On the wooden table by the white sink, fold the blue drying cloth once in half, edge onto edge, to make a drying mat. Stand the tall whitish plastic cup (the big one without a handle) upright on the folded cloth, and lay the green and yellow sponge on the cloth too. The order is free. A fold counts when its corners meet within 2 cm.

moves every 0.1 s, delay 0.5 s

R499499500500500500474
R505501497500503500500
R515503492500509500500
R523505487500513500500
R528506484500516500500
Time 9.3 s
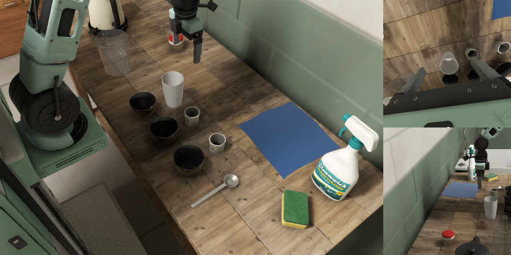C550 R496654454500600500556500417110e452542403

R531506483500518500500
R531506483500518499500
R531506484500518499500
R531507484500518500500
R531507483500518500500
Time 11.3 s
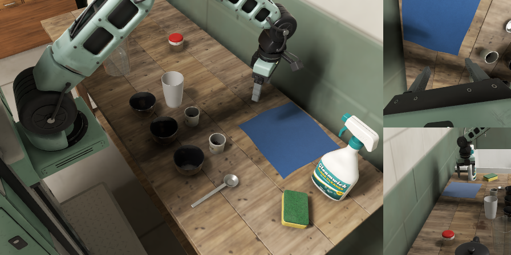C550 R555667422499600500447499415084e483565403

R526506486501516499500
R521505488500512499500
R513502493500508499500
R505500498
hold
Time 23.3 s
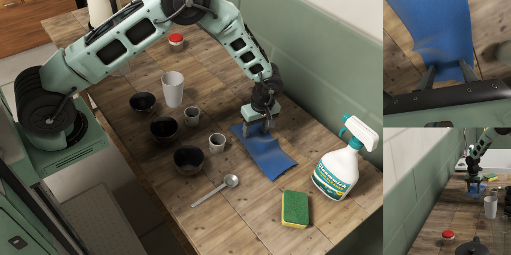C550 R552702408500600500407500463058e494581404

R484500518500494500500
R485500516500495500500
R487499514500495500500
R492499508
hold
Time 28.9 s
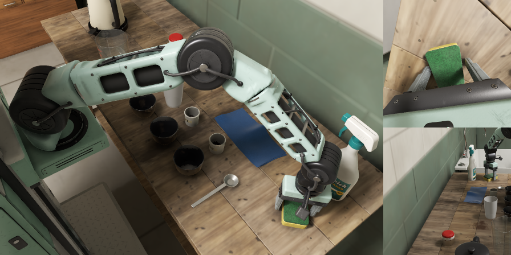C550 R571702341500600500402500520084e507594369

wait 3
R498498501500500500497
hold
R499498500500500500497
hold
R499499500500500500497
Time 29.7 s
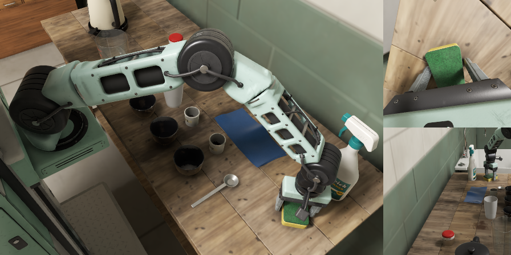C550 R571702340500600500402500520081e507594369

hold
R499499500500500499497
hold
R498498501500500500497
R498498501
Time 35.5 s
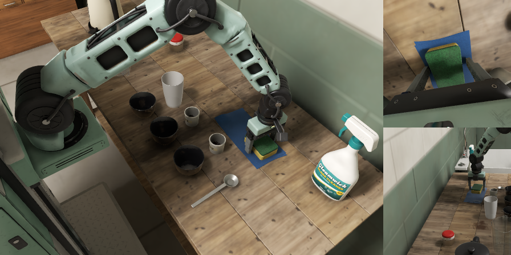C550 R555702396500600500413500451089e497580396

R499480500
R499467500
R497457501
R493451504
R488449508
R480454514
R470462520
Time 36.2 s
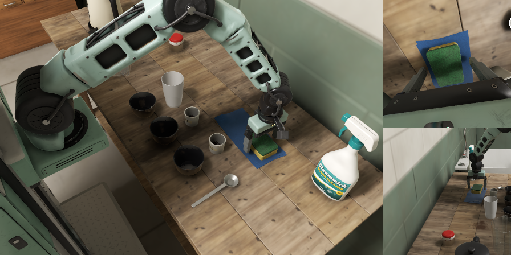C550 R555696396500600500413500451104e494575395

R462475526
R457488530
R454496532
R454499533
R454499533
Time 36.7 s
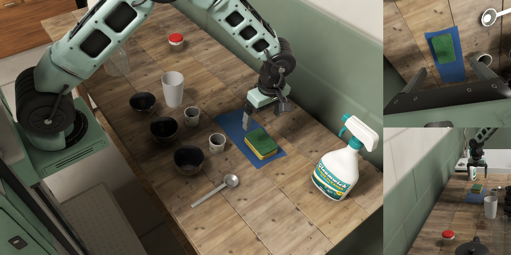C550 R550673400500600500413500451104e483562396

R454499532
R454499532
R454499532
R454499532
R455499532
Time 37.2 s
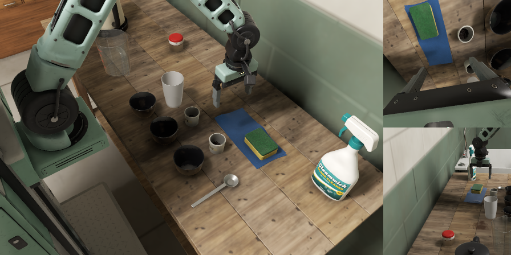C550 R528667416500600500413500451104e467550403

R456502531
R460507528
R467510522
R475510516
R485507510
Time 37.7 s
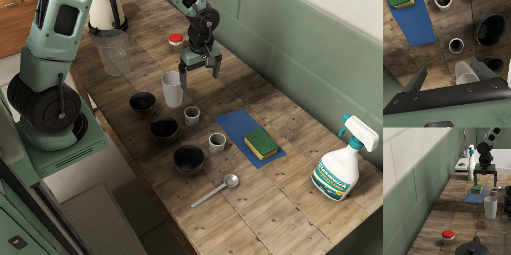C550 R504667434500600500413500451104e452545409

R493502504
hold
hold
hold
hold
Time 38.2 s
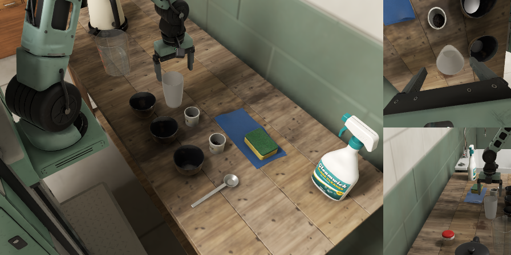C550 R485671448500600500413500451104e444545415

R499510498
R499520496
R499527497
R499528499
R499526499
R499520500
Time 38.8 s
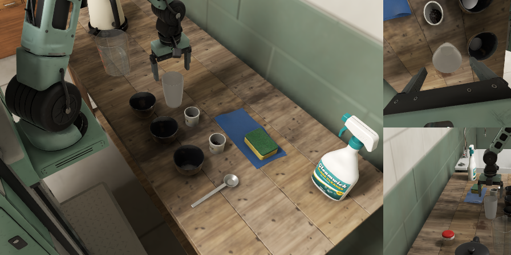C550 R484672449500600500413500451104e443545416

R499511500
hold
hold
hold
R499499500500500500497
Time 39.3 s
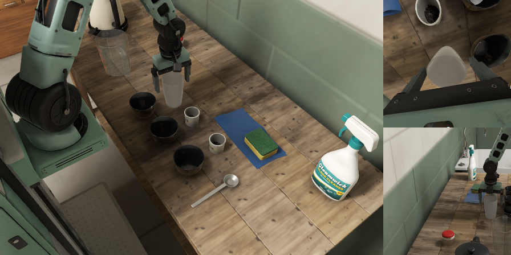C550 R484686448500600500413500451104e451553424

hold
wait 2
R499499499500500500497
hold
R499499500500500499497
hold
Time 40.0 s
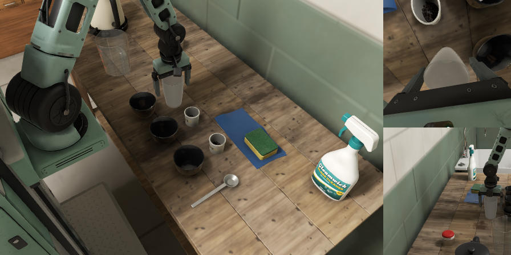C550 R484688448500600500413500451103e452554424

R499499500500500500497
hold
R499499499500500500497
hold
R499499500500500500497
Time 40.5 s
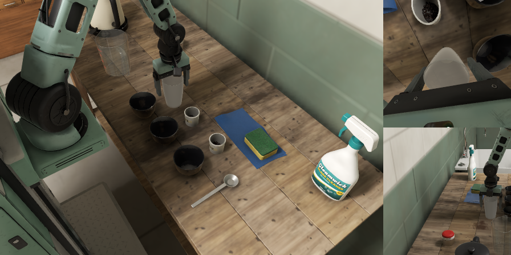C550 R483688448500600500413500451095e451554425

hold
R499500500500500500497
hold
R500499500500500500497
hold
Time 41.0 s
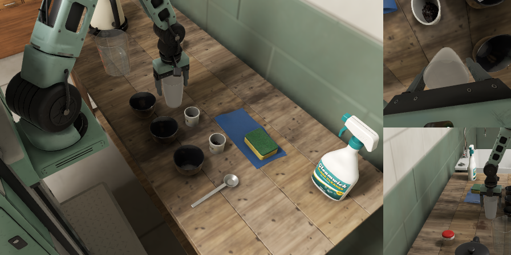C550 R483688448500600500413500451086e451554424

R499499499500500500497
hold
R499499500500500500497
hold
R499499500500500500497
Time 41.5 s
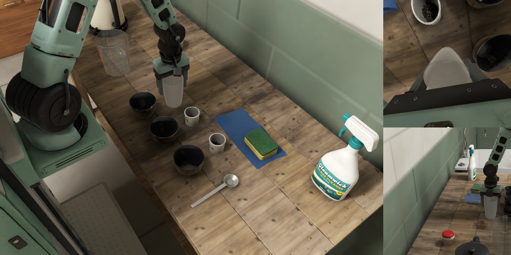C550 R484688448500600500413500451080e452554424

hold
R499493500
R499483500
R500472499e489483483
R502463498
R513466493
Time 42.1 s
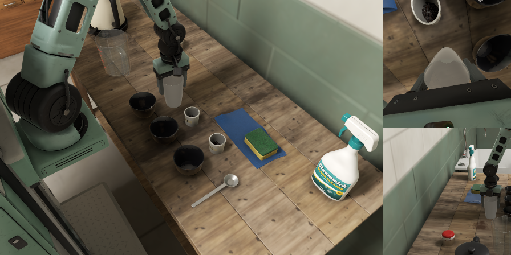C550 R483688448499600500413499451075e452554424

R527477487
R540488482
R545496479
R546500478
R545501478
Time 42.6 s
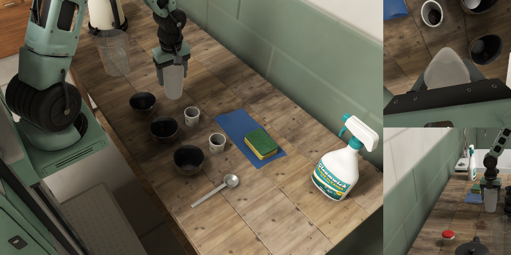C550 R486674447500600500413500451075e446546416

R546501479
R547501478500500499500
R547501478
R546501479
R541504481
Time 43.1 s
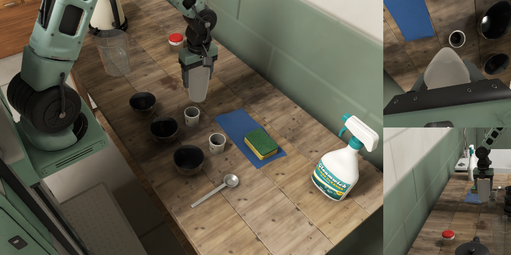C550 R507671437499600500413499451075e455548412

R534509484
R523516488
R510524494
R502524499
R500518500
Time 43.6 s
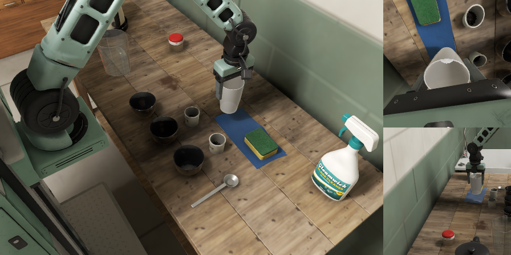C550 R533672425500600500413500451075e470555408

R499512500
R499510500
R499507500
R499502500
hold
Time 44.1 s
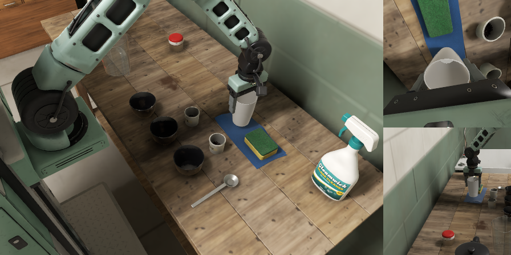C550 R541684421500600500413500451075e482566408

hold
hold
hold
R499499500500500500523
hold
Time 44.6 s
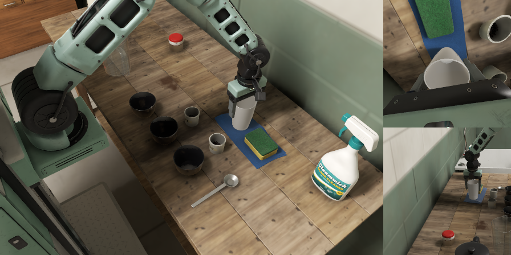C550 R542687421500600500413500451075e483567408

hold
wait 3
R498497500
R498487500
R499475500
R499463500
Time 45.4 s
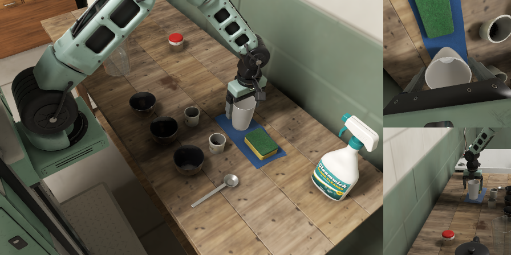C550 R542687421500600500413500451098e483568408

R499458500
R499455500
R499457499
R499464499
R498475500
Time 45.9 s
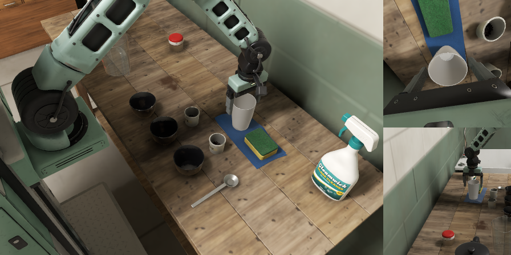C550 R541681421500600500413500451098e481565408

R498487500
R499495500
hold
hold
hold
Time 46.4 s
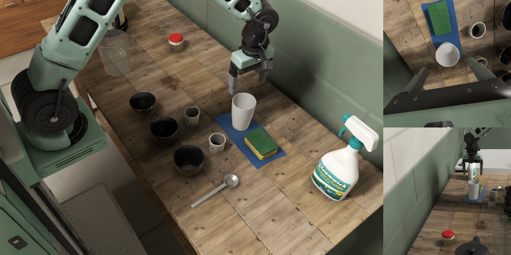C550 R542659421500600500413500451098e472555404

hold
hold
hold
hold
hold
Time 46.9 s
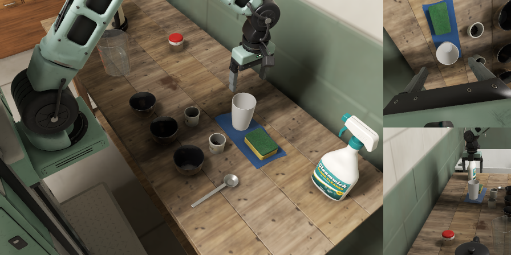C550 R541657421500600500413500451098e471554404

hold
hold
hold
hold
hold
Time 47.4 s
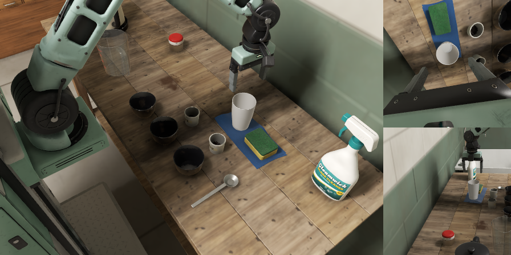C550 R541657421500600500413500451098e471554404

done
